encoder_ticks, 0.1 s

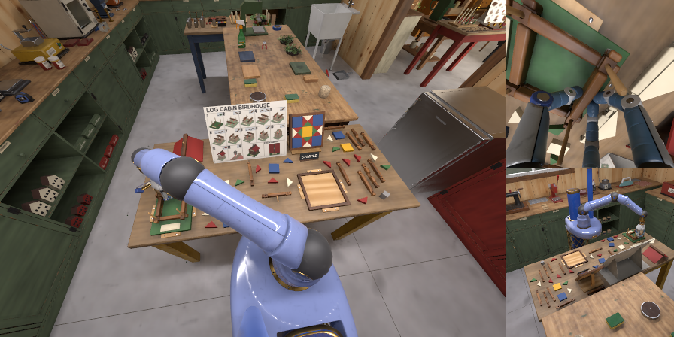R joints -59 61 -15 64 17 58 43, 425 468 50, -2 0 -100, 100 0 -2, 14, tips 0 -20 146, 8 10 142, -7 10 142. Torso joints 594. Base. Head -8 55. Camera 11 141 767, 57 -8 -82, -14 -99 0
1373,2737,1878,2780,2236,2707,2537,14,0,-20,146,8,10,142,-7,10,142,594,0,0,2048,1957,2674

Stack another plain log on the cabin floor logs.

1372,2720,1876,2784,2232,2719,2537,29,0,-28,146,19,14,144,-18,14,144,594,0,0,2048,1956,2674
